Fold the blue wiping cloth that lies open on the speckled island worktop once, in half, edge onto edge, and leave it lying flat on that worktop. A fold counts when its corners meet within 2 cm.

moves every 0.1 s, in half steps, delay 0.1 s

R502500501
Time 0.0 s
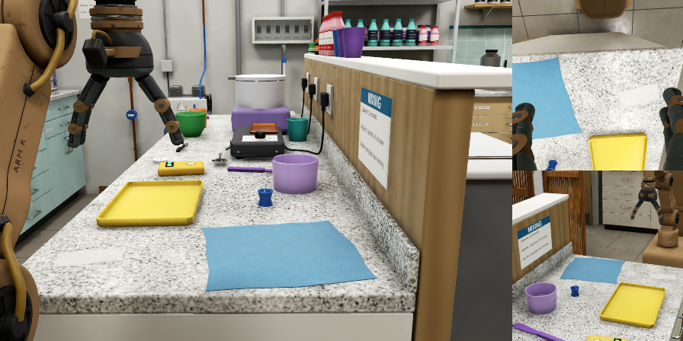C514 R458525398500600500400500501106t500437622i510562623m490562623e451494352

R515508510502502499500t500506500i500494500m500494500
R534520526508506498500t500512500i500489500m500489500
R548530539512510497500i500489500m500489500
R554534543513510496500t500510499i500490499m500490499
R558536546515510496500t500507499i500490499m500490499
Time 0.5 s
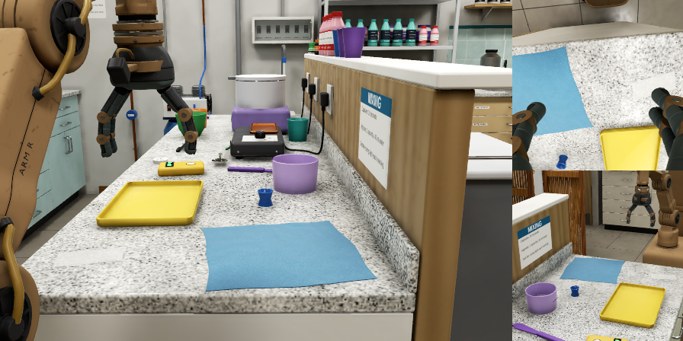C514 R467531405502600507400502507087t500449622i510550624m490550624e454495354

R561536547517512495500t500506500i500489500m500489500
R558538546517512495500t500505500i500488500m500488500
R558538546519510493500t500506500i500487500m500487500
R558538544519510493500t500507500i500488500m500488500
R558538544519512493500t500508500i500488500m500488500
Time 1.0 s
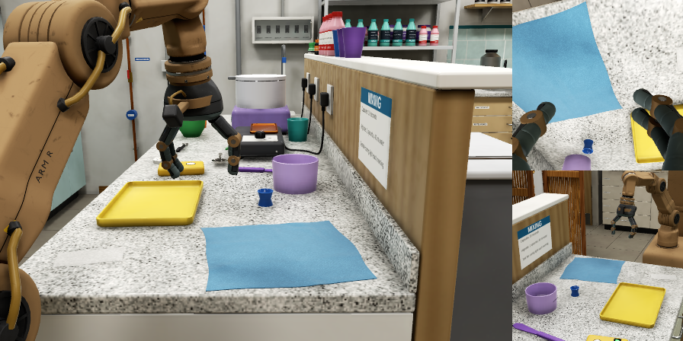C514 R483542418508597521402504518061t500458622i510533623m490533623e460499358

R555538543517512493500t500509500i500488500m500488500
R555538541516510491500t500509500i500495500m500495500
R554540539516510491500t500509500i500495500m500495500
R551540536515508494500t500511500i500497500m500497500
R548540532515508494500t500503499i500496499m500496499
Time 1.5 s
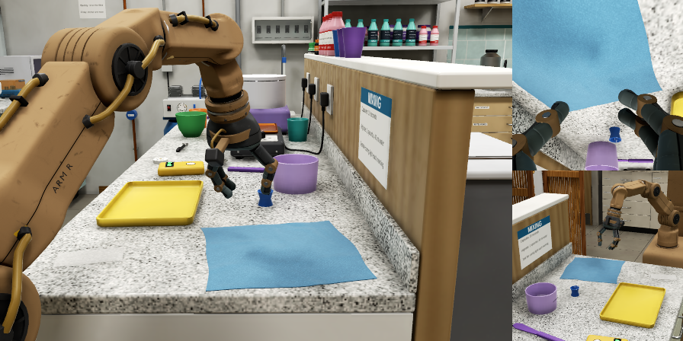C514 R497553428516593533404506528039t500470622i510523623m490523623e465505362

R545544529512508492500t500514497i500487497m500487497
R544546523510508493500t500504500i500499500m500499500
R540546518507506496500t500508499i500496499m500496499
R535546513505504496500t500499501i500505501m500505501
R531544508505504496500t500499501
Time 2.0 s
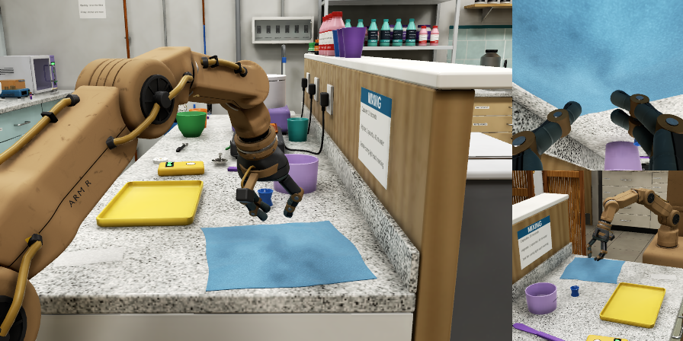C514 R508565434522589539406508534024t500480621i510518622m490518622e470512365

R520530505
R509512502501502498500
hold
hold
R501512502
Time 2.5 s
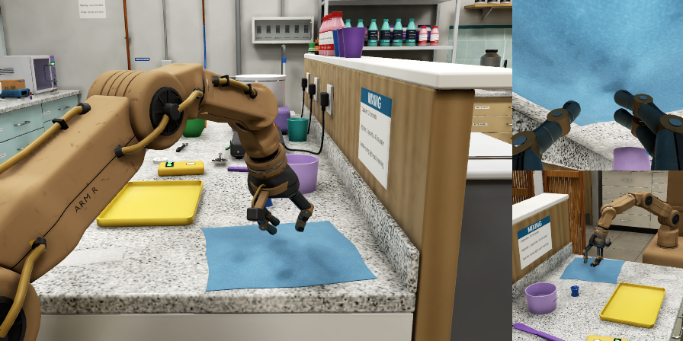C514 R511569435524588540407509536029t500478622i510521623m490521623e471513366

R501522502499500502500
R501524502
R501520502498500501500
R500516500498500501500
R500514500
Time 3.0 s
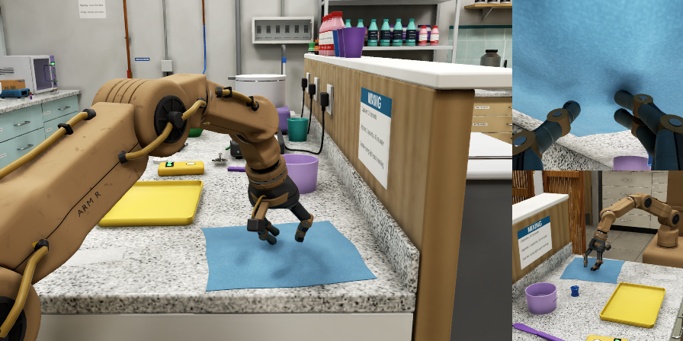C514 R511574435523589539407508536029t500478622i510521622m490521623e471515367

R500510500498500501500i500501501
hold
hold
R501508510502498499500i500503502
R499508519506498498500
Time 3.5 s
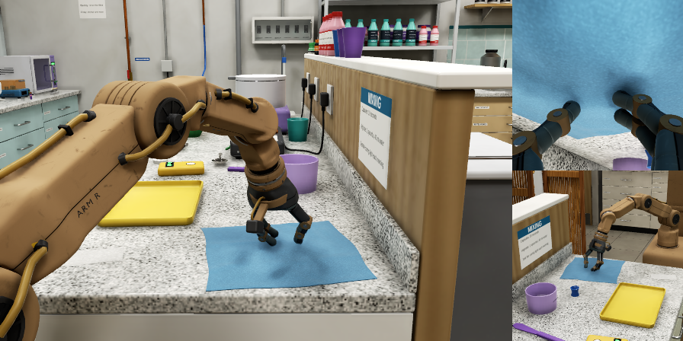C514 R510574436522589540407508535027t500478622i510518621m490521623e472516368

R498508523507500496500i500505503
R497508526509500495500i500507504
R495506526510500497500i500509504
R496506524508500498500i500511504
R499508517i500512504
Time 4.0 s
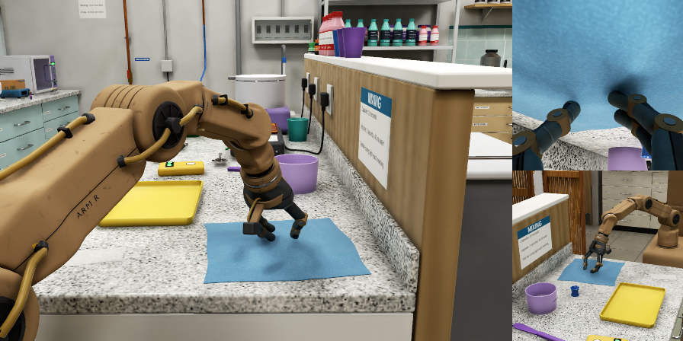C514 R509574441525585547407507536026t500478622i510516622m490521623e470517369

R501506510i500513503
R502498506i500514503
R501488504i500514503
R501488504i500511502
R501494502502500499500i500499499
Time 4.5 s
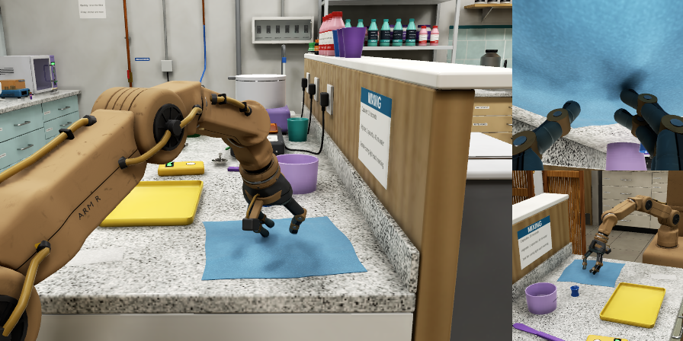C514 R509572442525585547407507536033t500478622i510529625m490521623e470517369

Ri500493498
Ri500492498
R499500498498500501500
R492494488495504505500
R483486476490506509500
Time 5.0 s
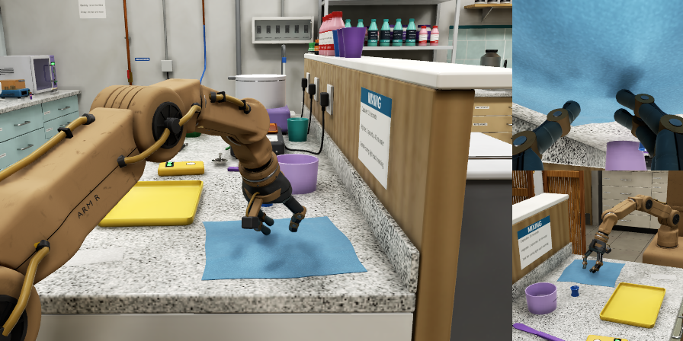C514 R508572441524585546407506537029t500478622i510522623m490521623e470516368

R479484469486504510500
R478486467484502511500
R476488467482494509500
R476492465479488506500
R476496467478482504500
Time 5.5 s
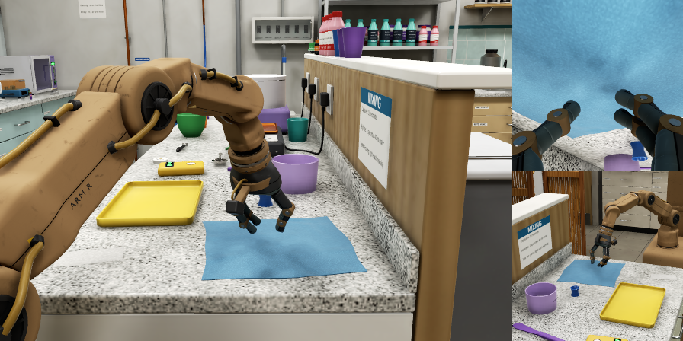C514 R501568432517593533406505534029t500478622i510522623m490521623e468511366

R479496469480478502500
R482498472480476502500
R482500474480476503500
R483502476482474503500
R483502476484474502500
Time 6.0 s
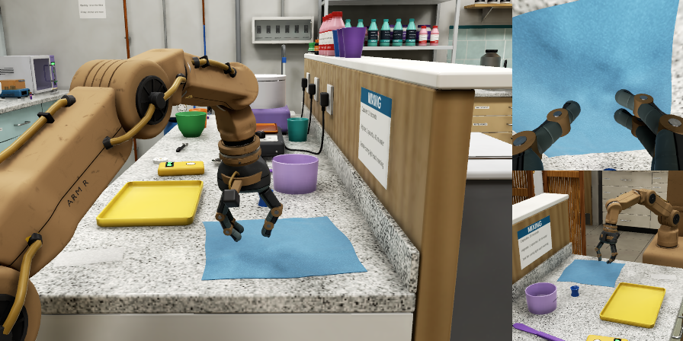C514 R496568424509598519401507511029t500478622i510522623m490521623e467510366

R483502476486474502500
R483500478487474504500
R485502477485472504500
R485504477483472505500
R483502478485472504500
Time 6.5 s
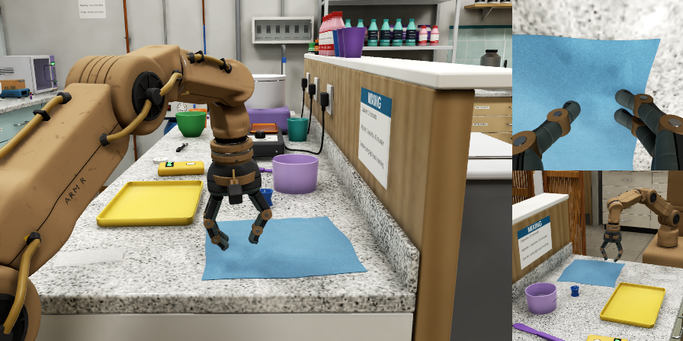C514 R491568418503600507401504484029t500478622i510522623m490521623e466510366

R483502478487472506500
R485502475491470505500
R485504475494468502500
R482504472498470501500
R480502472500474500500
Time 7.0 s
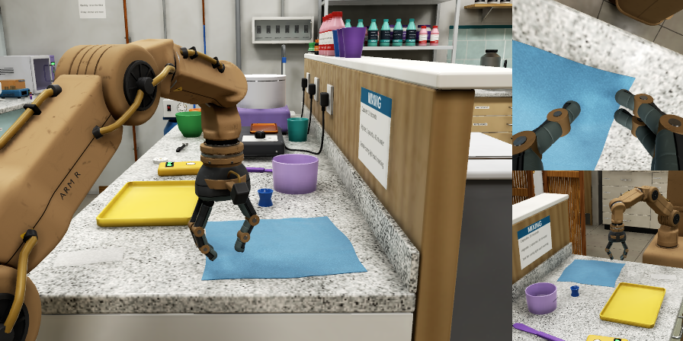C514 R486569411500600500410500457029t500478622i510522623m490521623e464505363

R487500483500484500500
hold
hold
R502502501
hold
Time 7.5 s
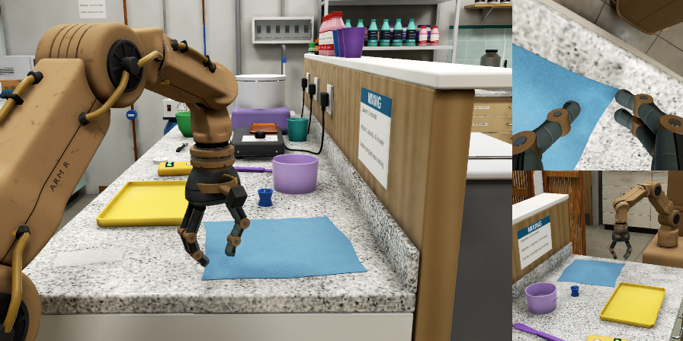C514 R484569408500600500413500450029t500478622i510522623m490521623e463503361

hold
R502500501
hold
R502500501
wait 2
R497512505500496500500
R494524508500492500500
R494526508500492500500
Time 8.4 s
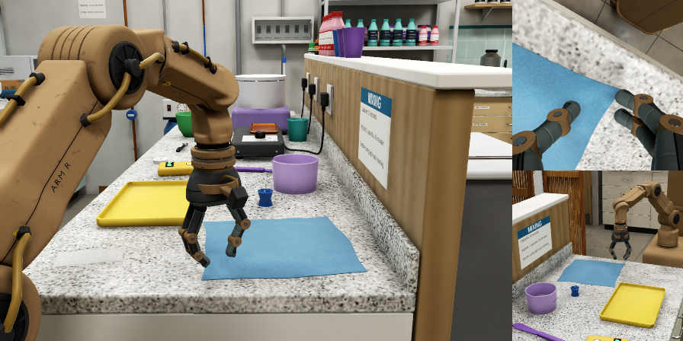C514 R484571409500600500414500449029t500478622i510522623m490521623e463504362

R497524505
R501520502
R502514499
R502508499
hold
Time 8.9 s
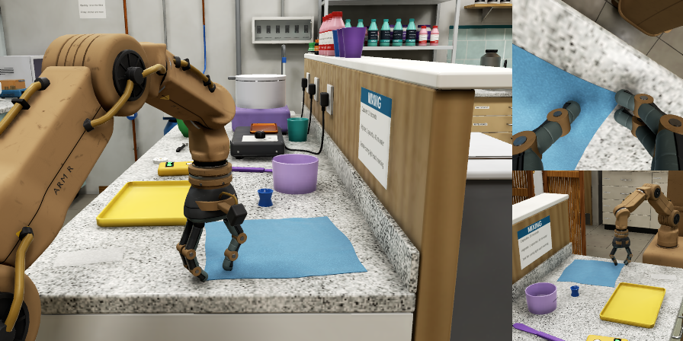C514 R483575410500600500416500447029t500478622i510521623m490521623e463505363

hold
Rt500516499i500487500m500487500
hold
Ri500487500m500487500
Ri500491499m500487498
Rm500486498
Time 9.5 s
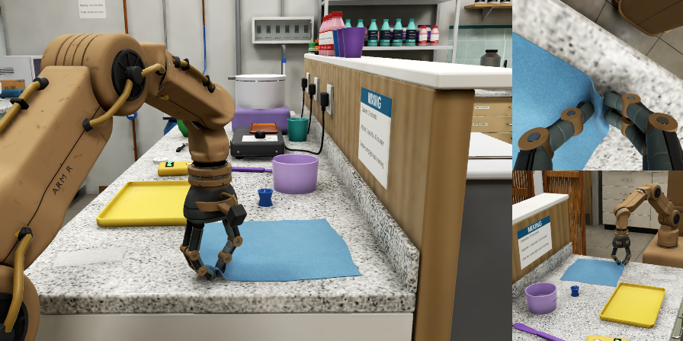C514 R483575410500600500415500447002t500492621i510509622m490509623e463505363

Rm500486497
Rm500487496
Rt500502500i500499500m500490495
Rm500494495
Rm500499497
Rt500503500m500501497
Rm500501499
Rm500501500
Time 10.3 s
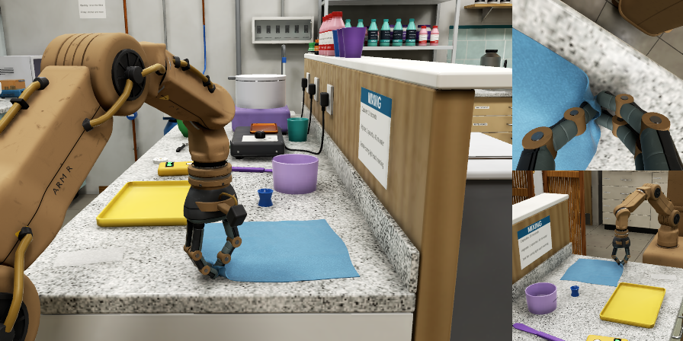C514 R483575410500600500415501447000t500493622i510506622m490505622e463505363

Rt500501500
R503502503
R510484514498506501500
R522464525500514500500
R527454530506516498500
R531452531513514496500
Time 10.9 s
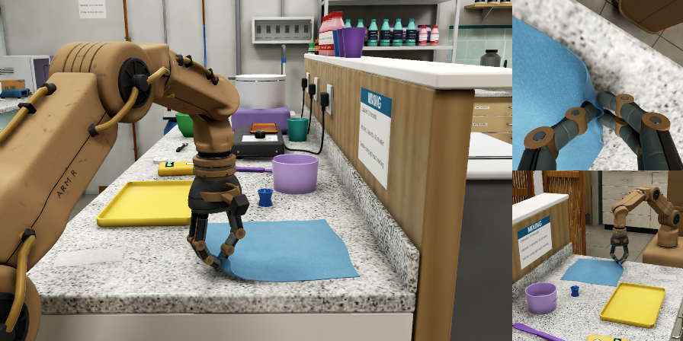C514 R486570414501600501412501452000t500493622i510506623m490506622e465508365

R534460532521508492500
R536468534523504487500
R541474534523502487500
R543482534525500487500
R547488535525500485500
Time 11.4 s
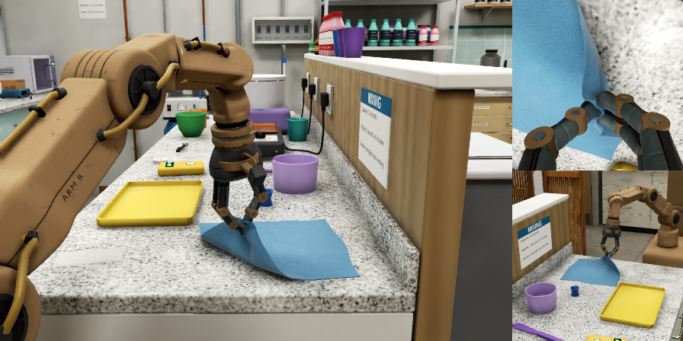C514 R496561423510598519410517459000t500493622i510506623m490506622e467508364

R551492534525500485500
R554496531522500483500
R557498526520502484500
R561498516519502484500
R562500506515506486500
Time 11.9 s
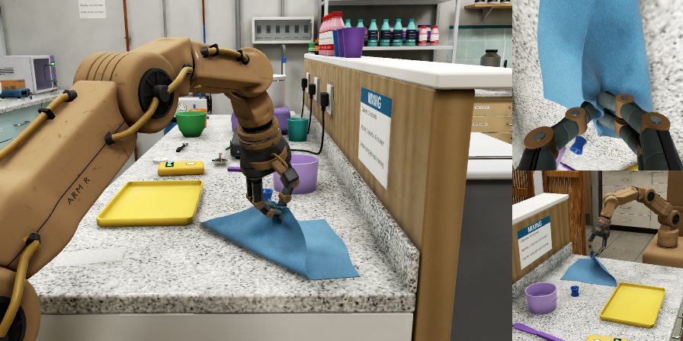C514 R510559431523589539414537465000t500493622i510506623m490506622e471509363

R556502493511518495500
R547502481510528506500
R537502475507530510500
R527504472503530512500
R521506471502532514500
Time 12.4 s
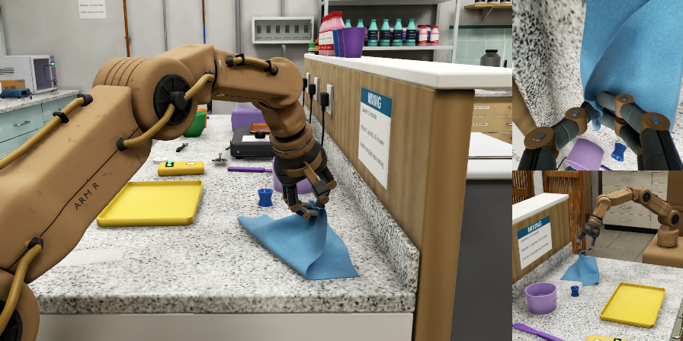C514 R523560427530586541409538486000t500493622i510506623m490506622e475510361

R517508470502532516500
R515512471500532516500
R510514475500530515500
R508518477500530515500
R506520478500530515500
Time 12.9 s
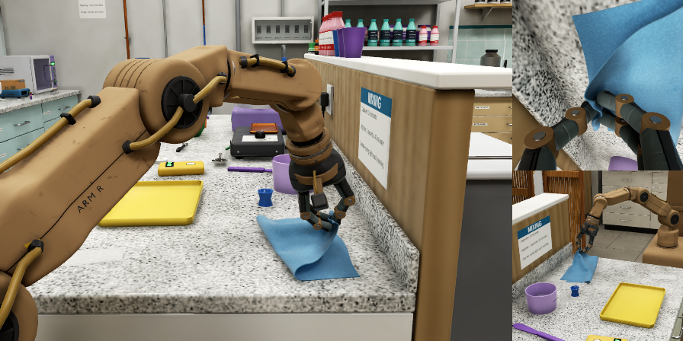C514 R527562419528590533404524515000t500493622i510506623m490506622e477510359

R505520480500530515500
R503522482500530515500
R503524487502532514500
R503526489502532514500
R504528491501530512500
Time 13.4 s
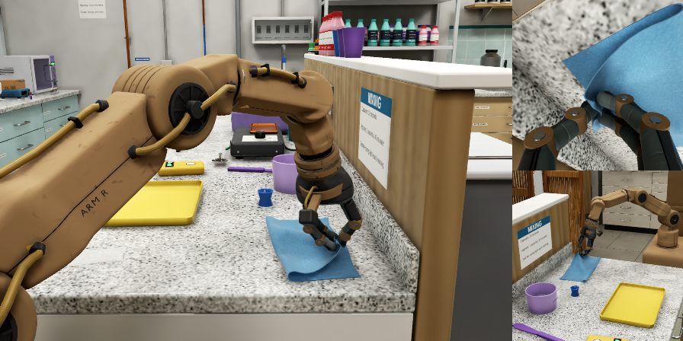C514 R528569414524593527410511543000t500493622i510506622m490506622e479512360

R505528495503528510500
R504516499502518506500
hold
hold
R500500500
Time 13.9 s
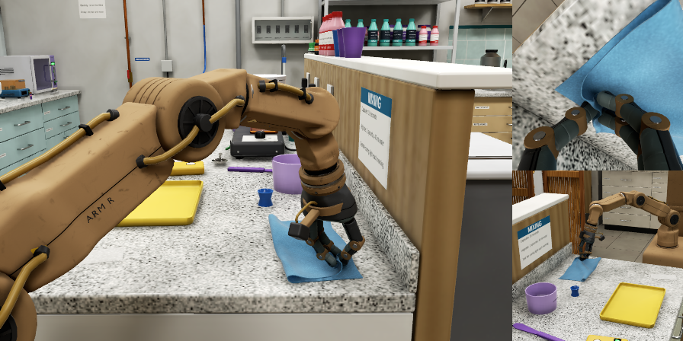C514 R529573413523594524418505557000t500493622i510506622m490506622e480515360

hold
Rt500484500i500513500m500514501
hold
Ri500514501m500514501
Ri500516501m500515500
hold
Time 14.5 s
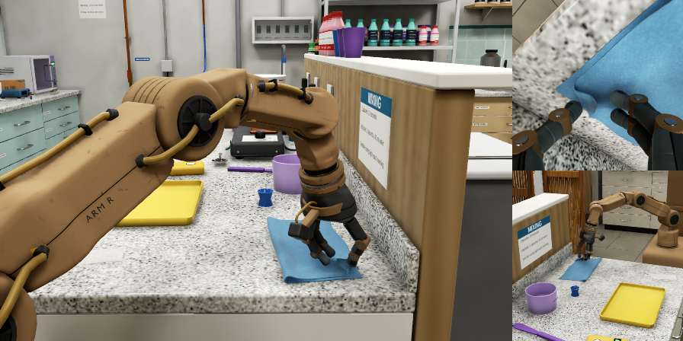C514 R529573413523594524418505557028t500478622i510521623m490521623e480514360

hold
Rm500504500
hold
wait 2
R501504502499500502500t500501500i500495500m500495500
R502506501497500505500
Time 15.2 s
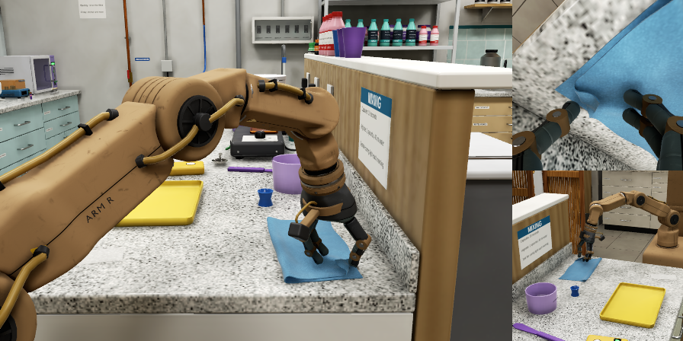C514 R529573413522595524418505557037t500477622i510528623m490528623e480515361

R507506496i500495500m500495500
R512502492498502499500i500498500m500498500
R518500491496504495500t500505499i500496499m500497499
R522498490495508489500t500499500i500497500m500498500
R526496489491512484500t500503499i500497499m500497499
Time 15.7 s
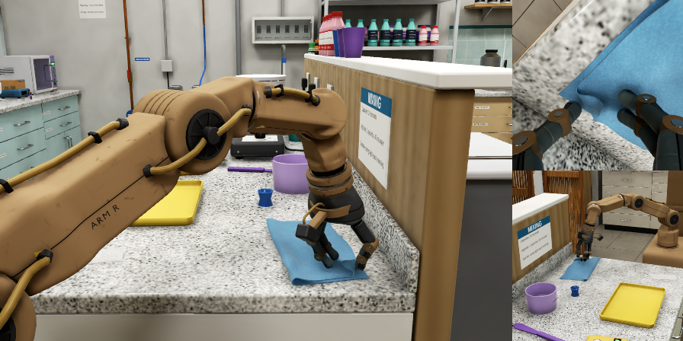C514 R533574411525595520420509559028t500480622i510523623m490523623e482517361

R526494489490516478500t500498500i500499500m500499500
R524496489490518478500
R519496493490516480500t500498501
R512502497494510487500
R502508499
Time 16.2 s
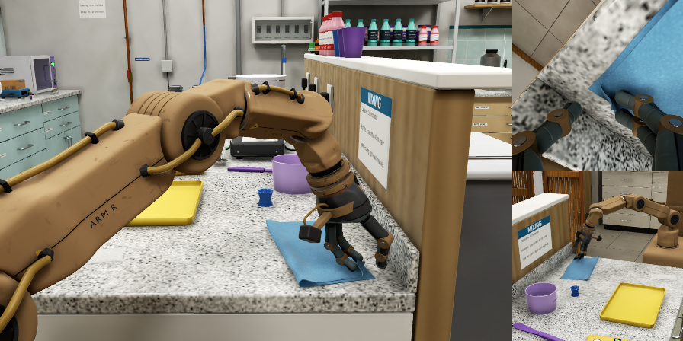C514 R538573408543590508432527568029t500478622i510522623m490522623e480518363

R500506500
R500502500
R500490500
R498474501i500501501
R487456499
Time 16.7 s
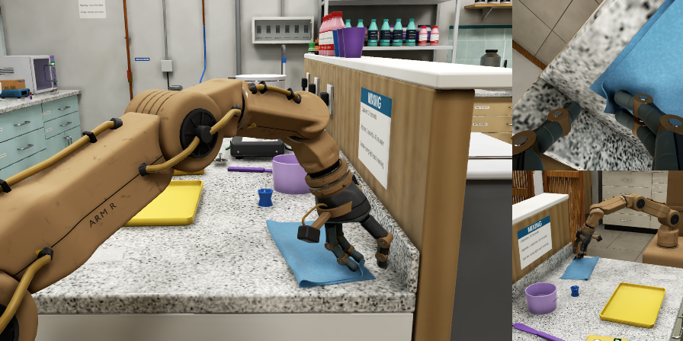C514 R538571408543590508432527568029t500478622i510521623m490522623e479517363

R477450498
R481468499
hold
R500500500
hold
hold
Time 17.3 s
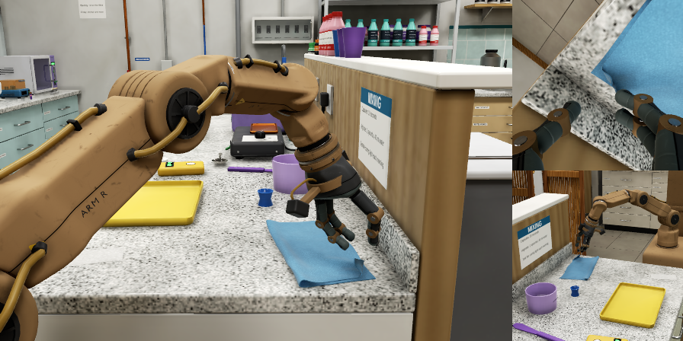C514 R535564407543590507432527568029t500478622i510522624m490522623e477513362

R503516503502510501500
R505530503507518504500
R504534501508522506500
R505530496507522504500
R512516492509520502500
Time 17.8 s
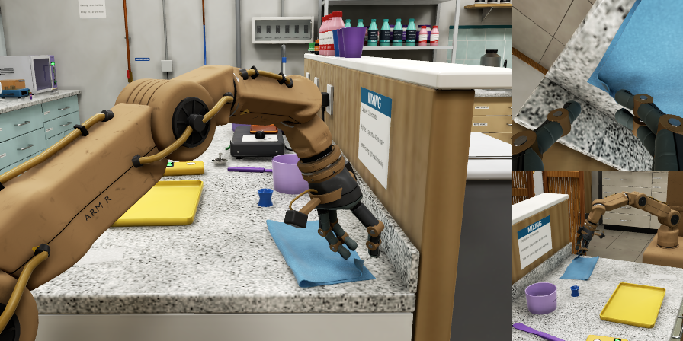C514 R535570408542591506441522578029t500478622i510522624m490522623e478516363

R516502491508518500500
R518500489508516498500
R516500491508516498500
R514502492508518500500
R514508492508516500500
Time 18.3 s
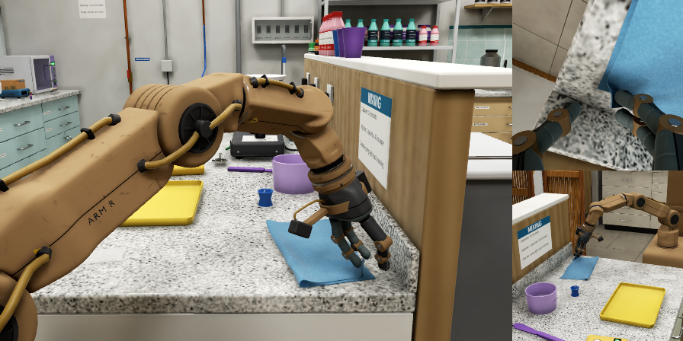C514 R539571405543590506455516588029t500478622i510522624m490522623e480517362

R513512494506512500500
R509512495504510501500
R504514499
R502514499
R500508500498500501500
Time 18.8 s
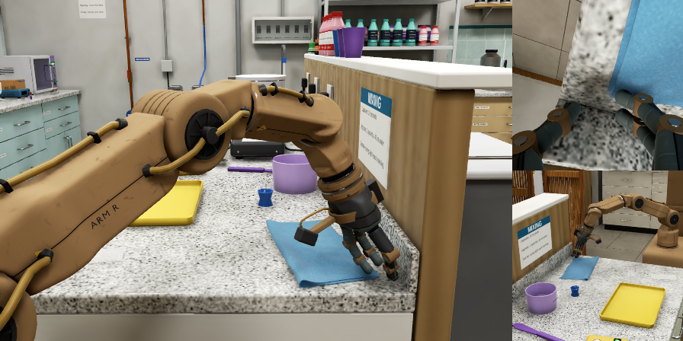C514 R542574404543590506463511592029t500478622i510521623m490522623e481518361

R502504499
R502492501499500498500
R499476502501498498500
R487456506499494498500
R477446508498490499500
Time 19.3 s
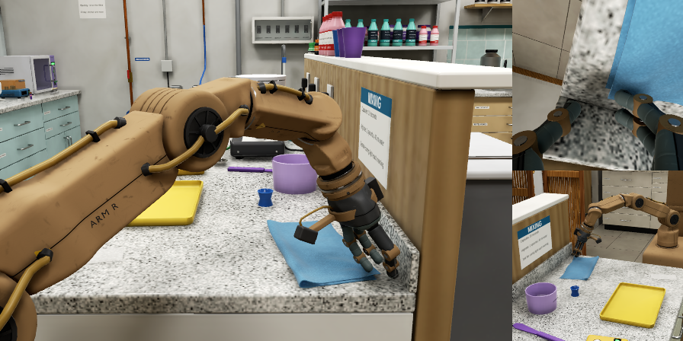C514 R541570404544590507463511592029t500478622i510521623m490522623e480515361

R484464509
R495488504
hold
hold
R489488497500494506500t500494500i500505500m500505501
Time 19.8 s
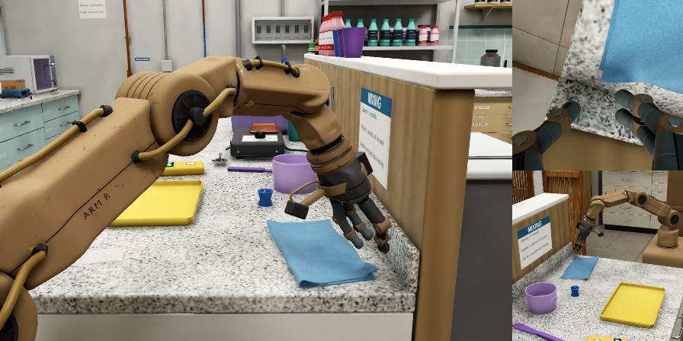C514 R538564405544589508459513590029t500478622i510522624m490522623e478513361

R475474492499488511500t500489500i500511500m500511501
R470466490499486511500t500484500i500516500m500516501
R468464488501486512500t500482500i500518500m500518500
R464464489502484514500t500481499i500519499m500519499
R464462489502484514500t500480499i500520499m500519499
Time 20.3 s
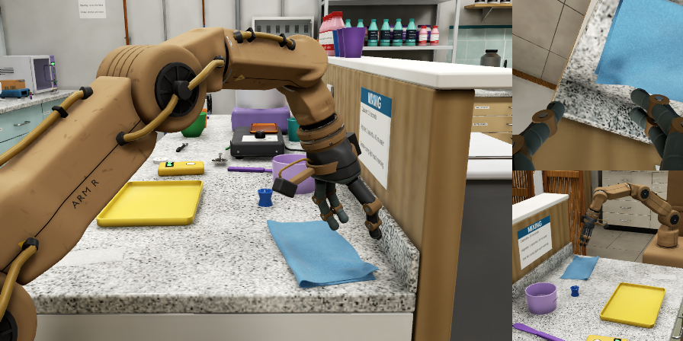C514 R530555403533593513447507584068t500458623i510541624m490541624e475506356

R464462489502484514500t500482500i500520499m500519499
R464462489502484514500t500484500i500516500m500516500
R464462489501484512500
R468466490501486512500i500504500
R482480495m500501500
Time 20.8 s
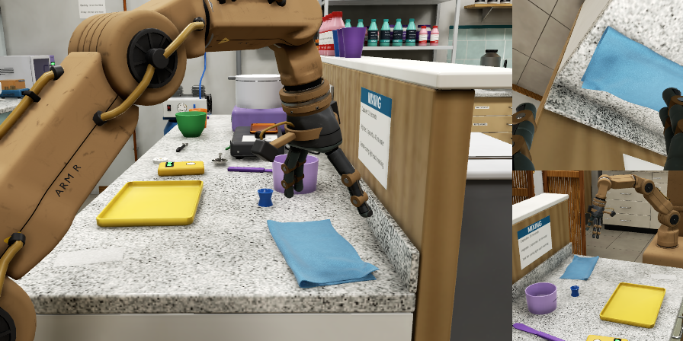C514 R520544400520596519435499576106t500437622i510563623m490563623e472500351

hold
hold
R500502500
hold
hold
hold
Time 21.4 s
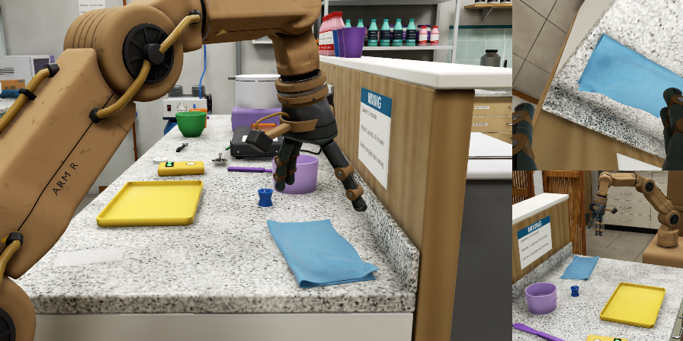C514 R519544399519596519434498575106t500436622i510563623m490563623e472500351

hold
hold
hold
hold
hold
